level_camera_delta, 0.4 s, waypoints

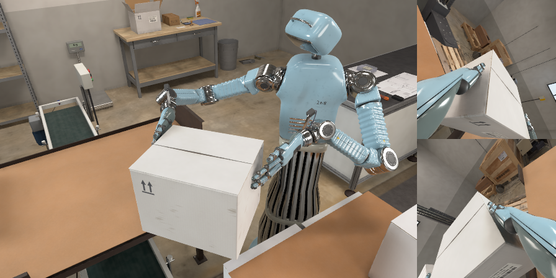R -129 612 934, 84 7 -54, -53 37 -77, 54, tips 57 141 61, 29 204 87, 4 218 90, -19 206 88, -44 175 77. L 141 602 835, -90 -5 42, 41 -37 83, 54, tips 57 -140 61, 28 -203 90, 6 -219 90, -20 -206 88, -45 -177 74. Camera 997, -2 55 83, 100 3 0

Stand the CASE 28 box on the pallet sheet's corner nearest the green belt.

R567499406495472499485t500500500i504495508m505483523r503492512l500500500 L544504465497499505485i502499493m511530535r500501501l500500499
